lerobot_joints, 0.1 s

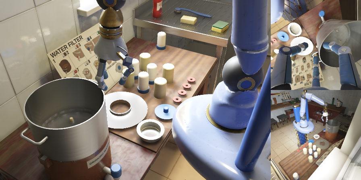R joints -37 4 6 111 0 61 -3, 343 265 346, 5 6 -100, 70 71 8, 49, tips 0 -33 147, 28 16 147, -28 16 147. Torso joints 585. Base. Camera -144 671 805, 54 -57 -62, -73 -68 -1
{"j1.pos": -36.6, "j2.pos": 4.0, "j3.pos": 6.3, "j4.pos": 110.8, "j5.pos": 0.1, "j6.pos": 60.9, "j7.pos": -2.6, "grip.pos": 34, "thumb_x.pos": 0.0, "thumb_y.pos": -32.6, "thumb_z.pos": 146.7, "index_x.pos": 28.0, "index_y.pos": 15.8, "index_z.pos": 146.7, "middle_x.pos": -27.6, "middle_y.pos": 16.2, "middle_z.pos": 146.9, "t1.pos": 585.2, "forward.pos": 0.0, "left.pos": 0.0, "turn_left.pos": 0.0}

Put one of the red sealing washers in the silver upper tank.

{"j1.pos": -33.5, "j2.pos": -0.2, "j3.pos": 3.9, "j4.pos": 115.9, "j5.pos": 0.6, "j6.pos": 61.4, "j7.pos": -4.4, "grip.pos": 34, "thumb_x.pos": 0.0, "thumb_y.pos": -32.7, "thumb_z.pos": 146.8, "index_x.pos": 28.1, "index_y.pos": 15.8, "index_z.pos": 146.7, "middle_x.pos": -27.7, "middle_y.pos": 16.3, "middle_z.pos": 146.9, "t1.pos": 585.3, "forward.pos": 0.0, "left.pos": 0.1, "turn_left.pos": 0.0}
